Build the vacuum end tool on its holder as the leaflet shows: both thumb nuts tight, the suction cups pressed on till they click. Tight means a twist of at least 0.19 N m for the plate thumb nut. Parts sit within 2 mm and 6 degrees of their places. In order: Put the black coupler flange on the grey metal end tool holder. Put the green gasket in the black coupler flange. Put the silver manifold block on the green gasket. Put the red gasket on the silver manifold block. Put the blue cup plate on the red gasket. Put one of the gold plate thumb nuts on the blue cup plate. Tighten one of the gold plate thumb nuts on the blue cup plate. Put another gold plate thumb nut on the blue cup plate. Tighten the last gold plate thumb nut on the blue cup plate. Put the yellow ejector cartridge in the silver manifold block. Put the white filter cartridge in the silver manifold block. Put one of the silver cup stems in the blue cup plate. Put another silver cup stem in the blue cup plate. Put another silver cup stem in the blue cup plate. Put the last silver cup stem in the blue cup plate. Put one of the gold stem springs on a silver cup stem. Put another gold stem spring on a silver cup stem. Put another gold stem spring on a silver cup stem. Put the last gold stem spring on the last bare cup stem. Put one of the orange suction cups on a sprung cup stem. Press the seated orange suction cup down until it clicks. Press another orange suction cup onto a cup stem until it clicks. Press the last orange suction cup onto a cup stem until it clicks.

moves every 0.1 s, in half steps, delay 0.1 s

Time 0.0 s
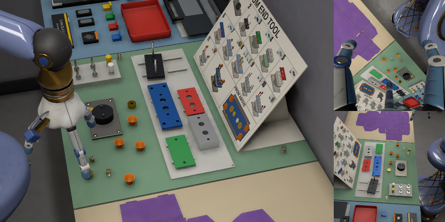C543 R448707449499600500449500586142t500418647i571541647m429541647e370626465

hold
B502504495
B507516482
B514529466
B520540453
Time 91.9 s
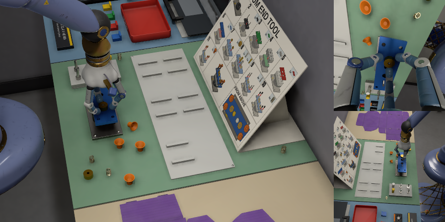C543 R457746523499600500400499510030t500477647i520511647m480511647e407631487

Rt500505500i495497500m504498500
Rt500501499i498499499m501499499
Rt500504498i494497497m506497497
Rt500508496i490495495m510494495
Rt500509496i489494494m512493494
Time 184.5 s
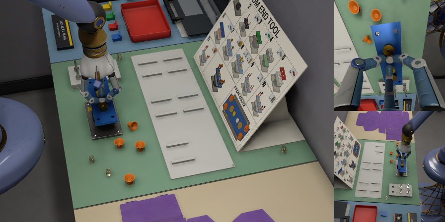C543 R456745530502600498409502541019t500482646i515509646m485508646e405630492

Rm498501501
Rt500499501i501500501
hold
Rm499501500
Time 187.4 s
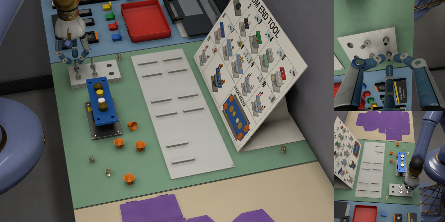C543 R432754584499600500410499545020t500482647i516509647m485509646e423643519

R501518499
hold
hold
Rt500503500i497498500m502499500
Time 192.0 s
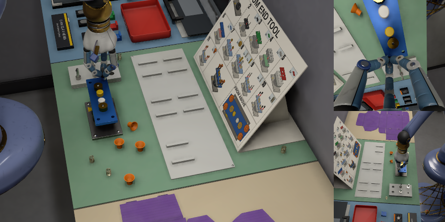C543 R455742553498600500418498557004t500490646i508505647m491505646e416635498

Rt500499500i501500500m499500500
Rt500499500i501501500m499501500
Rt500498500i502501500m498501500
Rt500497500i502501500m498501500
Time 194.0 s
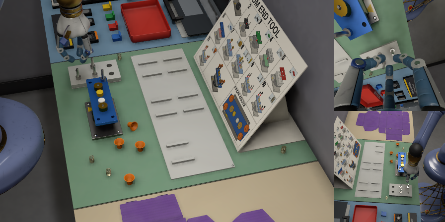C543 R436744573499600500422500563020t500482647i515509647m485509646e414635509

R496526502
hold
hold
hold
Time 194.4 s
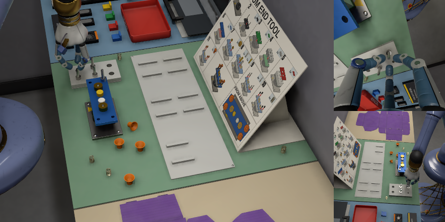C543 R434751574499600500423500563020t500482647i515509647m485509646e418637512

hold
R500502500
R503516500
R503530500
R503534500
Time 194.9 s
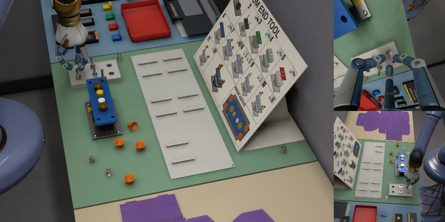C543 R434754574499600500423500563020t500482647i515509647m485509646e420639514

R501530499
R500518497501502499500
hold
R500500500500500500500
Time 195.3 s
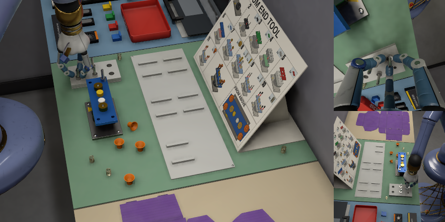C543 R435759574499600500423499564020t500482647i515509647m485509646e422640516

Rt500503500i497498499m502499500
Rt500505500i495497499m504498500
Rt500505500i495497500
Rt500505500i496498500m504497500
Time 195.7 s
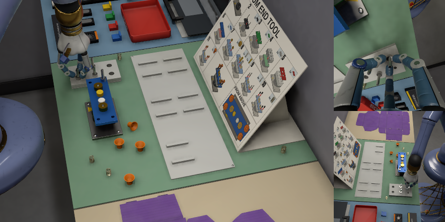C543 R434759574499600500423499564014t500485647i512507646m487508647e422641516

Rt500505500i496498500m504497500
Rt500505500i495497500m504497500
Rt500505500m505498500
Rt500502499i497498498m503499498
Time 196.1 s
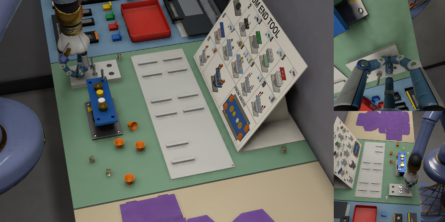C543 R434759574499600500423499564006t500490647i509506647m490505647e422641516

Rt500505497i493496495m507496496
Rt500505496i492495494m507496495
hold
Ri493496496
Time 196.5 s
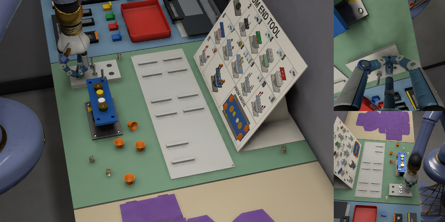C543 R435759574499600500423499564004t500491647i508505647m491505647e422641516

hold
hold
R500482497
R500464497
R504444493
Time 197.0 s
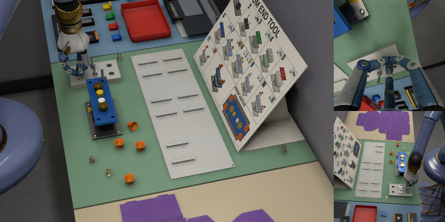C543 R435756573499600500423499564004t500490646i508505646m491505646e421640515

R509430487500502500500
R518426465
R529430442500502500500
R538450423499502499500
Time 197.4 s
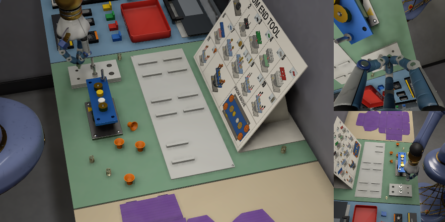C543 R438741568500600501424500565004t500490646i508505646m491505646e412634507

R546470412499502499500
R548480409
R547484407497502500500
R545486406497504500500
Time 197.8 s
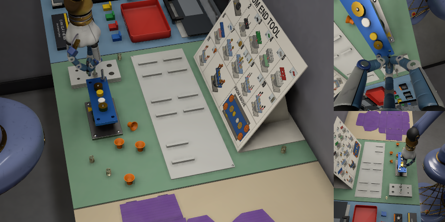C543 R449734546501600501425500566004t500490646i508505646m491505646e398628498

R548488406499504499500
R550492404
R547496407499502499500
R540508420
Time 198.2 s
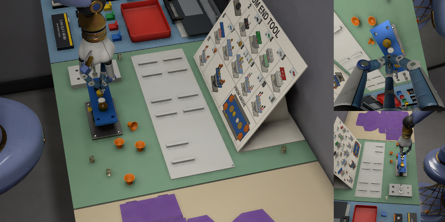C543 R458732528501600501426500567004t500490646i508505646m491505646e395627496

R533520435499502499500
R521532462
R508534486
R501522499
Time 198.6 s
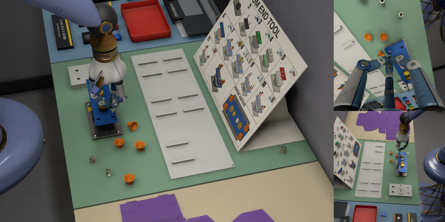C543 R464738516501600501427500568004t500490646i508505646m491505646e400629491

Rt500504498i494497497m505496497
R499500499499500499500t500503499i495498498m504497498
hold
R499500501
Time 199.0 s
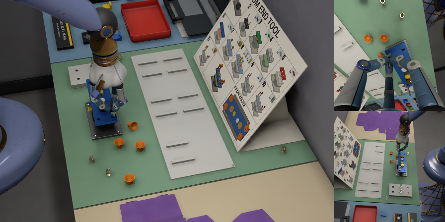C543 R464740516502600500427502568004t500490646i508505647m491505646e402629491

R499502501500500503500e509504490
R497506503503500506500
R499510501
R500510500
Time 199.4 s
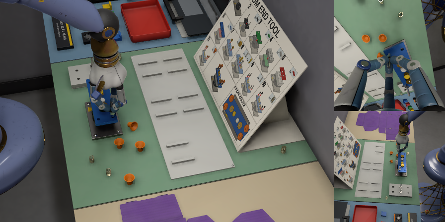C543 R464741516500600501427499568004t500490647i508505647m490505647e403630489

R500506500
hold
hold
R500506503
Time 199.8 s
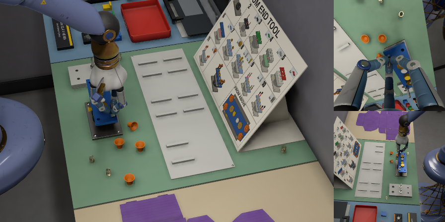C543 R464742516500600501427499568004t500490647i508505647m490505647e404630489

R500512503t500503499i497498498m504498498
R501508501t500501499i499499499m501499499
Rt500499500i501500500m499500500
Rt500498500i501501500m499501500
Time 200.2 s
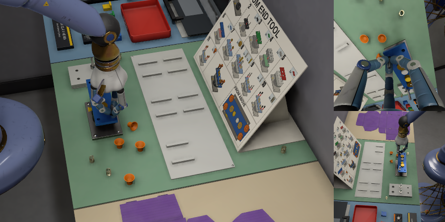C543 R464743516499600501427499568005t500490647i509505647m490505647e406631488

Rt500498500i502501500m498501500
Rt500497500i502502500m498501500
Rt500496500i504503500m496502500
Rt500496500m497502500
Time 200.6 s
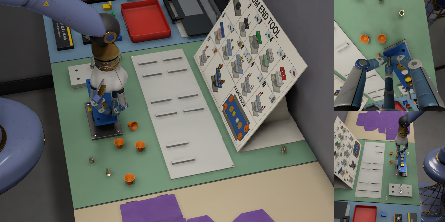C543 R464743516500600501427499568010t500487647i511507647m488506647e406631488

hold
R500494500
R499474501i501500500m500501500
R497456506t500499500i502501500m499501500
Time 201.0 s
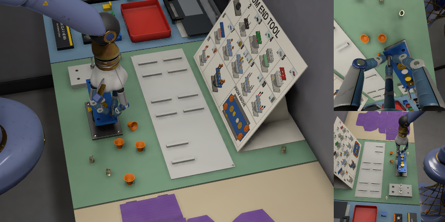C543 R464741517500600501427499568017t500483647i514509647m486508647e404630489

R491452524m499501500
R485458549t500499500
R478474575499498501500
R471490593
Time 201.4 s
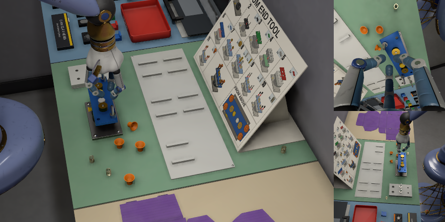C543 R461732527500600500427500568019t500482647i516509647m485509647e399628494

R470498600500498500500
R470502600
R472502602501498501500
R472502602501496501500
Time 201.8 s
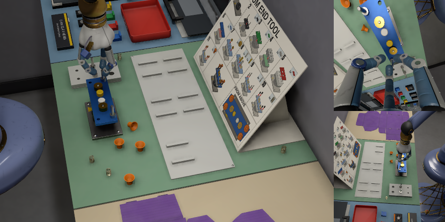C543 R455732546500600500426500567020t500482647i516509647m485509647e402629497

R472502605
R472504602
R473514600503498500500
R474528593
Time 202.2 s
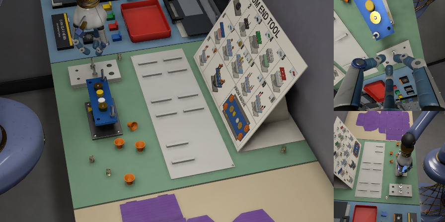C543 R448733570499600499425500566020t500482647i516509647m485509647e413634504

R477552579501498499500
R483568560501498499500
R492568533
R499556510503498500500
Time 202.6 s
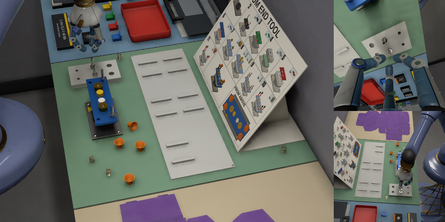C543 R444747586499600499424500565020t500482647i516509647m485509647e424643519

R500530500
hold
hold
hold
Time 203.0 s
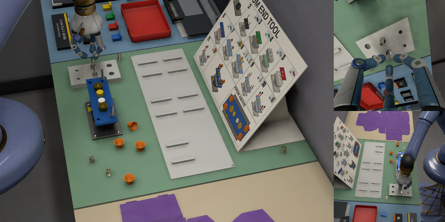C543 R444751586499600500423500564020t500482647i516509647m485509647e426645520

R501500499
hold
R501500499
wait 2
R500502500
R501516501
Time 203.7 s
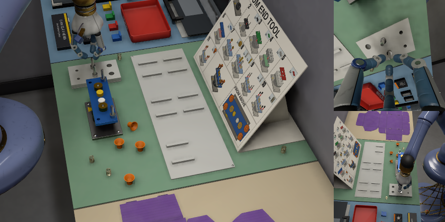C543 R444751586500600500423499564020t500482647i516509647m485509647e426644520

R503530503
R501534501
R499530501
R499518501
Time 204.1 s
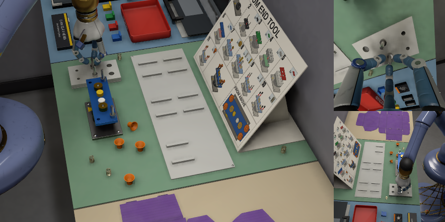C543 R444757586499600500423499564020t500482647i516509647m485509647e428647522

hold
hold
Rt500503500i497498500m503499500
Rt500505500i495497500m505497500
Rt500505500
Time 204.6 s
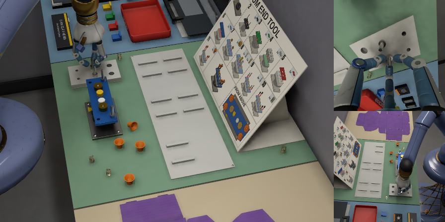C543 R444759586499600500423499564019t500483647i515509647m485509647e429648523

Rt500505500i495497500m505497500
Rt500505500i495497500m505497500
Rt500505500i495497500m505497500
Rt500501499i499499499m506497499
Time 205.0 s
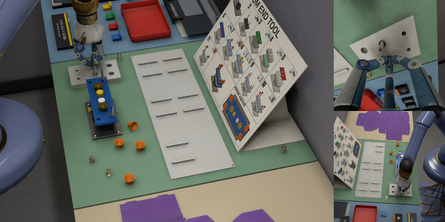C543 R444759587500600500423499564006t500489647i510506648m491505647e429648523

Rt500503498i495497497m505497497
Rt500506496i491495494m508495494
Rt500505497i493496496m505498496
Rt500505498m504498497
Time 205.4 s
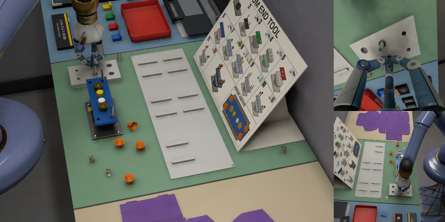C543 R444759587500600500423499564004t500489647i509505647m492504647e429648523

hold
hold
hold
hold
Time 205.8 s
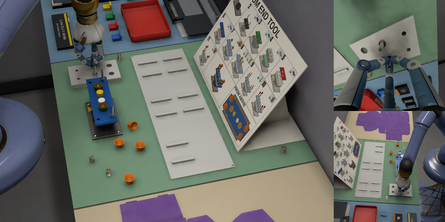C543 R444759587500600500423499564004t500490647i509505647m492505647e429648523

hold
Rm506497497
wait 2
R497480500
R499460499m506496497
R501444487497494500500i493496496
R503434476497488500500
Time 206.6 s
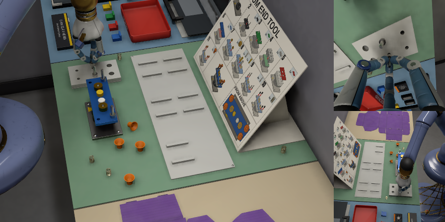C543 R444753586500600500423500564004t500490647i509505647m492505647e426644520

R505436447500486500500t500505497i493495496m507496496e471464443
R505444421500482500500t500506497
R507456401497480500500
R505468396497480500500
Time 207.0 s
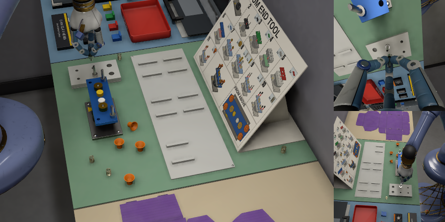C543 R445741575501600500417500555004t500490646i509505647m492504647e419638509

R504482404499482501500
R505492415497486503500
R505508445496492502500
R502522474497496500500
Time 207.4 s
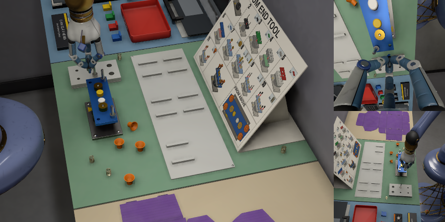C543 R446736554501600499410501543004t500490646i509505647m492504647e406630498

R501518493
hold
hold
R499502499501502501500
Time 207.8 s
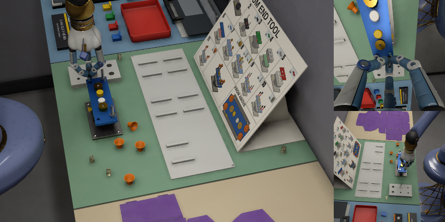C543 R446739551500600498409501542004t500490646i509505647m492504647e407631498

R497506500
R500510500501500501500
R500512500
hold
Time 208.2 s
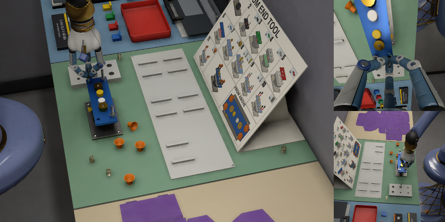C543 R446741551499600499409500542004t500490646i509505647m492504647e408631497

R499502499
hold
hold
R500506503
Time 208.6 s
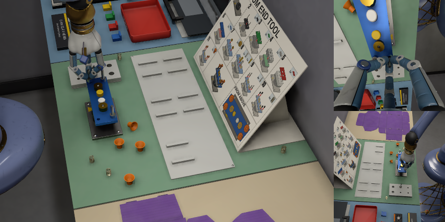C543 R446742551499600499409500542004t500490646i509505647m492504647e408631497

R500512506t500504498i494497497m505497497
R500508503t500501499i498499499m502499499
Rt500499500i501500500m499500500
R500498500t500499500i501501500m499501500
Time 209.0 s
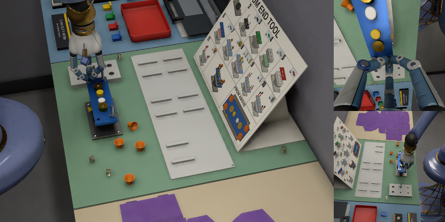C543 R446743552499600499409500542005t500489646i509505647m492505647e410632498

Rt500498500i502501500m498501500
Rt500498500i502501500m498501500
Rt500495500i504502500m495503500
hold
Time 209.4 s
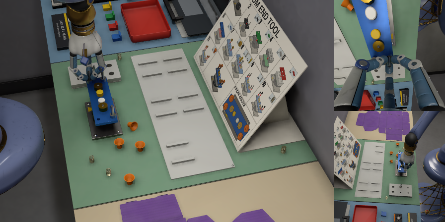C543 R446743552499600499409500542009t500487647i511506647m490506647e410632498

hold
R500476500
R500458503500502500500
R498466514500508500500
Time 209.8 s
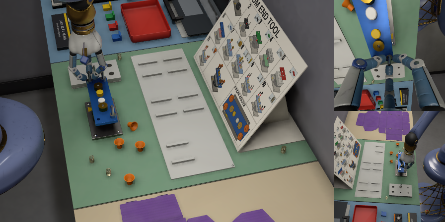C543 R446740552499600499410500543017t500483647i514508647m486508647e406631497

R501486528500516500500t500499500i501501500m499501500
R500502541500524500500
R499510548500530500500
R501514547500530500500
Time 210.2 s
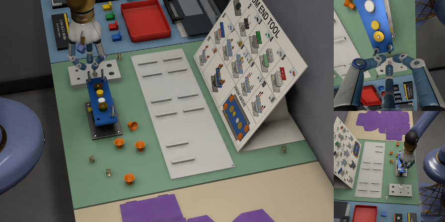C543 R446737559500600499417500555019t500483647i515509647m485509647e411632501

R502516542501528501500
R502518542501528499500
R500522544501530499500
R498530544501532499500
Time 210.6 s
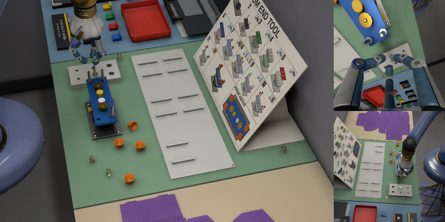C543 R447741567499600499429500571019t500482647i515509647m485509647e416635506

R499536540501530499500
R501536528501522499500
R501534514501514501500
R502520504500506500500
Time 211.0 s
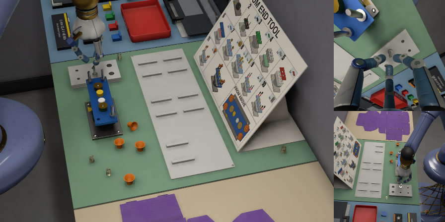C543 R447748576500600500446500584020t500482647i515509647m485509647e421640514

hold
R500498500501500499500
R499498499
hold
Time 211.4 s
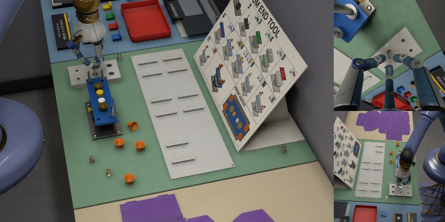C543 R447751577500600500449500586020t500482647i515509647m485509647e423641515

R500502500
R500516500
R500528500
R500532500
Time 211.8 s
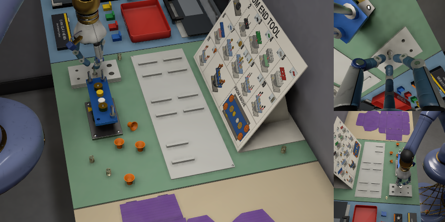C543 R447753577500600500449500586020t500482647i515509647m485509647e423641515

R499530499
R500518500
R500506500
hold
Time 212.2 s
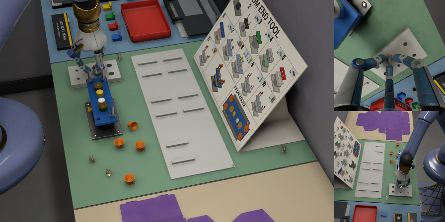C543 R447759577500600500449500586020t500482647i515509647m485509647e426644518

Rt500503500i496498500m503498500
Rt500505500i495497500m505497500
Rt500505500i494497500
Rt500505500i494496499m505497499
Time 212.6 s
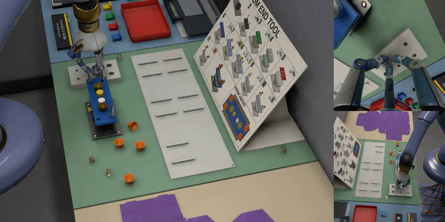C543 R447759577500600500449500586013t500486647i512507647m487507647e426644518

Rt500505500i494496499m505497499
Rt500505500i495497499m505497500
Rt500501499i497499499m502499499
Rt500504497i493496496m506497496
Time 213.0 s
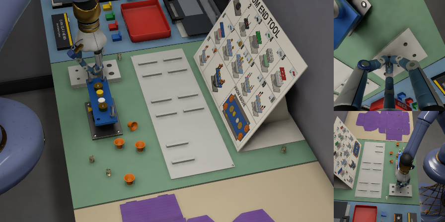C543 R447759577500600500449500586005t500490648i509505648m491505648e426644518

Rt500505496i492495494m507496494
Ri493496495m507496496
hold
R500496500t500505498
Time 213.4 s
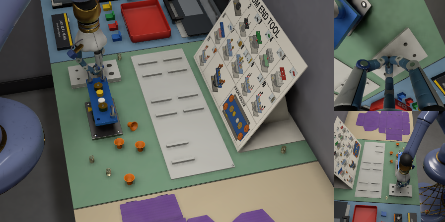C543 R447759577500600500449500586004t500490646i508504646m491505646e426644518

R500482500
R501468499
R501452496500502500500
R500440492500504500500
